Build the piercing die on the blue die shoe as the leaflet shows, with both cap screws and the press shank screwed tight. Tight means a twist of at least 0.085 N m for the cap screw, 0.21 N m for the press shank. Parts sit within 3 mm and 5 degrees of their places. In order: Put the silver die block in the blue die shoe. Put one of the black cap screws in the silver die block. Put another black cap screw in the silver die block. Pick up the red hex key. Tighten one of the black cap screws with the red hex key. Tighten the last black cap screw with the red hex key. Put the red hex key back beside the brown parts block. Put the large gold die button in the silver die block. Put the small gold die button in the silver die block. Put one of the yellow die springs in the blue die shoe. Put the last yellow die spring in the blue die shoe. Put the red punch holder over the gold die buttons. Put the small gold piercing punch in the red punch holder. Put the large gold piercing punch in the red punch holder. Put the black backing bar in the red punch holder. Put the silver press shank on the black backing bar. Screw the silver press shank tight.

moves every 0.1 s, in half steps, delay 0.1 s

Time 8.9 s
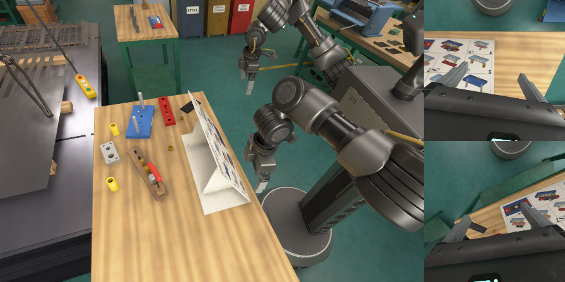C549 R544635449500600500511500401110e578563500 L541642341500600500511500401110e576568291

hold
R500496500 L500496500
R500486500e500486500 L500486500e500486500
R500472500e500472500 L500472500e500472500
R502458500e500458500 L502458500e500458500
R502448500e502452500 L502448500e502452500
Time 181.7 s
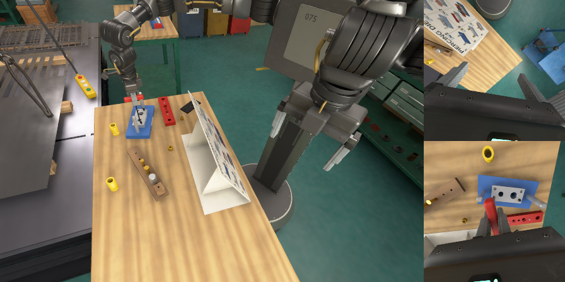C549 R424658437500600501458499591015e456567483 L550586320500600500575500434110e610513309

R500504502500478500500
R500504502500480500500
R500506500502478500500
R500506502500478500500
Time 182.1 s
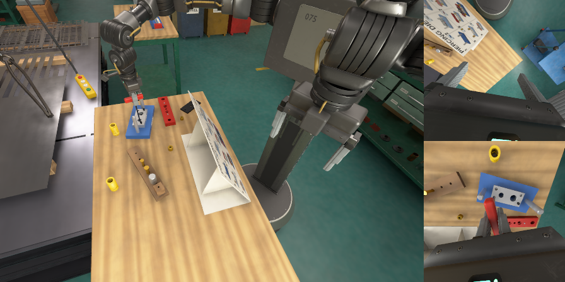C549 R424658437499600501446499584015e456566483 L550586320500600500575500434110e610513309

R500504502500478500500
R500504502500480500500
R500500500500506500500
hold
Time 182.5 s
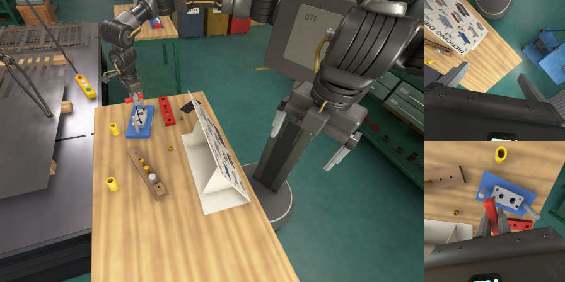C549 R424658437499600501435499576015e456566483 L550586320500600500575500434110e610513309

hold
hold
hold
R500498500
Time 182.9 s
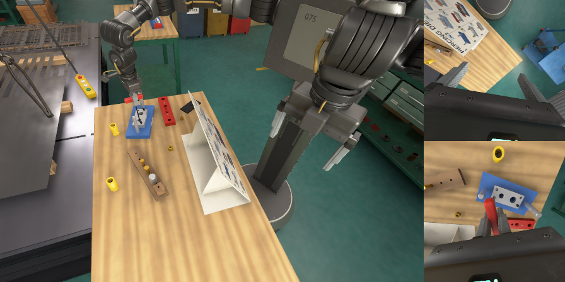C549 R424658437499600500441499581015e456566483 L550586320500600500575500434110e610513309

R500496500
R502494500
R502494500
R502494500
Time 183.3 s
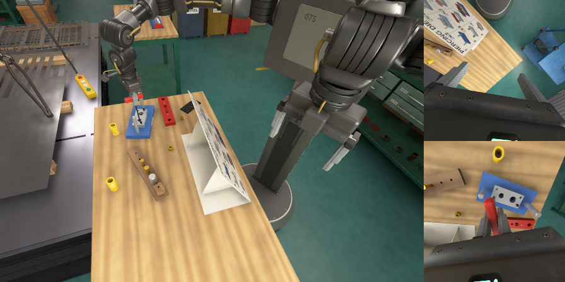C549 R424657437499600500441499581015e456566483 L550586320500600500575500434110e610513309

hold
hold
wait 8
R500498502
R502498502
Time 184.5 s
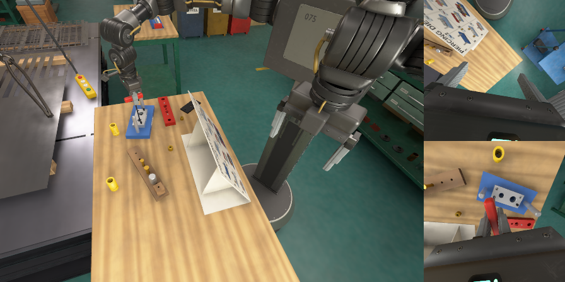C549 R424657437499600500441499581015e456566483 L550586320500600500575500434110e610513309

R503498504
R502500502
hold
hold
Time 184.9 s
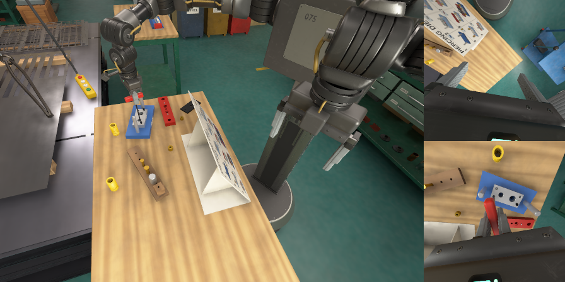C549 R425656437499600500441499581015e456566484 L550586320500600500575500434110e610513309

hold
hold
hold
hold
R502498500
hold
R502500500
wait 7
R502502500
hold
R500504500
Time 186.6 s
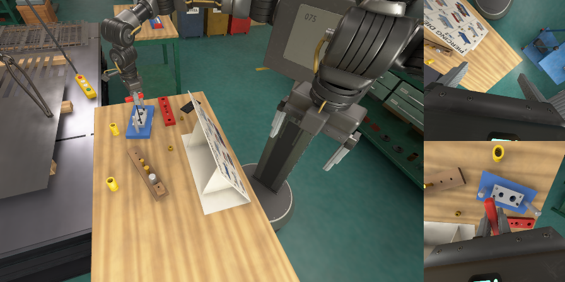C549 R425657437499600500441499581015e456566484 L550586320500600500575500434110e610513309

R500504500
R500506500
R500504500
R500504502
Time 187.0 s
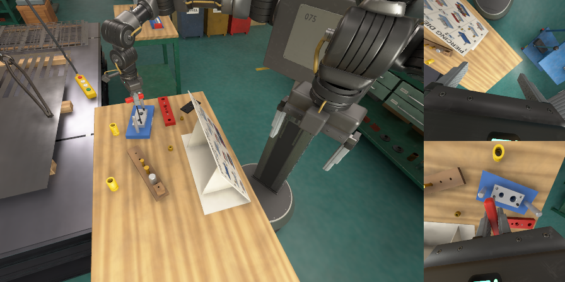C549 R425658437499600500441499581015e456566484 L550586320500600500575500434110e610513309

R500504502
hold
hold
hold
